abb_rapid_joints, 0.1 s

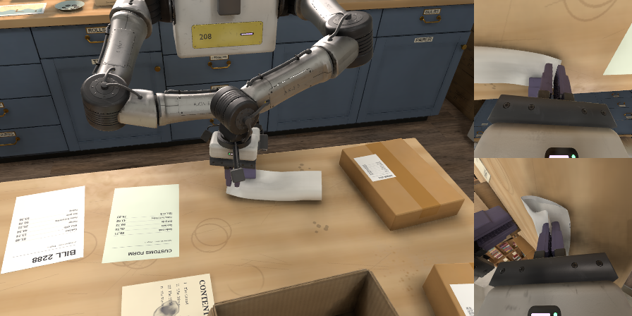R joints 74 19 -96 113 26 -98 15, 511 -26 878, 71 -13 -69, -68 13 -73, 2. L joints 94 2 -104 71 98 -78 -129, 564 -70 921, 0 0 -100, -30 -95 0, 7. Torso joints 280. Base. Camera 1201 -194 1503, -76 16 -63, 19 98 1
T_ROB_R: MoveAbsJ [73.5,19.2,-96.4,113.1,26.2,-98.5,14.6], vmax, fine, tool0;
T_ROB_R: g_MoveTo 2.4;
T_ROB_L: MoveAbsJ [93.5,1.9,-103.6,71.3,97.8,-78.4,-129.3], vmax, fine, tool0;
T_ROB_L: g_MoveTo 7.0;
Set_torso [280.3];
Set_base [0.0,0.0,0.0];

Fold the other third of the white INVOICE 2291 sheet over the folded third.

T_ROB_R: MoveAbsJ [73.1,19.2,-96.5,113.0,26.4,-98.1,14.8], vmax, fine, tool0;
T_ROB_R: g_MoveTo 0.0;
T_ROB_L: MoveAbsJ [91.0,1.7,-104.5,71.0,95.9,-76.7,-129.0], vmax, fine, tool0;
T_ROB_L: g_MoveTo 8.5;
Set_base [0.0,-0.1,0.0];
